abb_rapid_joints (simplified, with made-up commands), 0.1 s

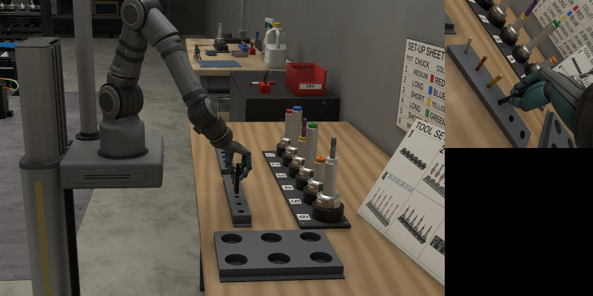R joints 44 13 5 134 74 29 -119, 384 -147 91, 0 0 -100, 97 24 0, 4, tips 13 30 104, 21 46 105, 5 46 106. Torso joints 573. Base. Camera 211 -1543 616, 9 95 -30, 100 -9 2
MoveAbsJ [43.8,13.2,4.6,133.8,73.6,29.0,-118.8], v10, fine, tool0;
g_MoveTo 3.8;
Set_thumb [13.1,29.9,104.1];
Set_index [20.7,46.3,105.3];
Set_middle [5.2,46.2,105.6];
Set_torso [573.4];
Set_base [0.0,0.0,0.0];

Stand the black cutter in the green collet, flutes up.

MoveAbsJ [41.4,5.2,3.3,132.8,62.5,32.0,-102.9], v400, fine, tool0;
g_MoveTo 0.0;
Set_thumb [13.2,40.9,101.1];
Set_index [18.7,40.3,103.3];
Set_middle [4.7,41.1,102.8];
